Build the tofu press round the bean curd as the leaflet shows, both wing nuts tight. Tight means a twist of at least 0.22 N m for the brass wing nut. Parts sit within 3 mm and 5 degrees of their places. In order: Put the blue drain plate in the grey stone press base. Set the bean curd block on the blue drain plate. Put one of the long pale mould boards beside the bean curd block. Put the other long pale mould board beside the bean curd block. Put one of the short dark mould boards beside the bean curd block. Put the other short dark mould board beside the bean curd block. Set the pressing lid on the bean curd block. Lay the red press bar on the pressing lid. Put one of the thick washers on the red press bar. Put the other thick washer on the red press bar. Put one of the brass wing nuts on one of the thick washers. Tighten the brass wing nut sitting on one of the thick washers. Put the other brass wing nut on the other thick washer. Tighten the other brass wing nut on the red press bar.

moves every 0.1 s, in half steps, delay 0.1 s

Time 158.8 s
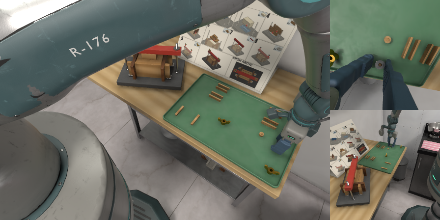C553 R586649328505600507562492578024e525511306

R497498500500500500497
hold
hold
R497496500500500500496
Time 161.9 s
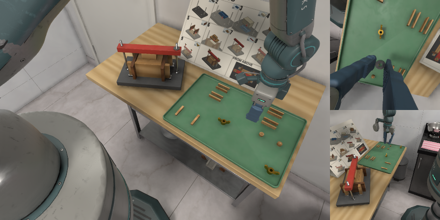C553 R560627346505600508554491584024e508482317

R435468543501494502500
R437468543501494502500
R437468543501494502500
R436470542501494502500
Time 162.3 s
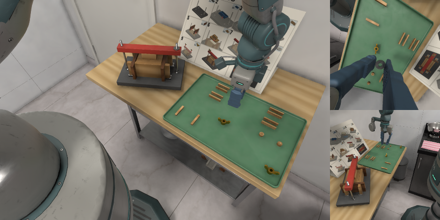C553 R547620355505600508550491586024e499475323

R436470541500494500500
R436470542500492500500
R436470541501492502500
R436472542501494502500
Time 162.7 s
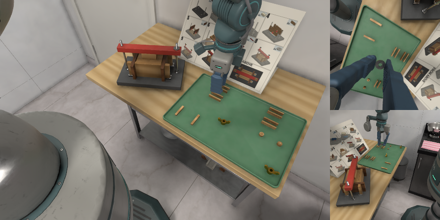C553 R534614365504600508545491589024e490469327

R435474544501494502500
R435476545500492500500
R433478545500492500500
R432480544501494502500
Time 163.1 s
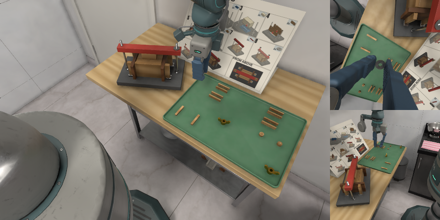C553 R520609374504600508540491591024e480465331

R432484543501494502500
R432486544501492502500
R432488545500492500500
R432490546500492500500
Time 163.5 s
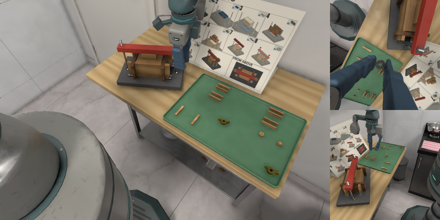C553 R506606384503600508536491593024e471463336

R432492545503492501500
R433494545503492501500
R433496544501494502500
R433500545501494502500
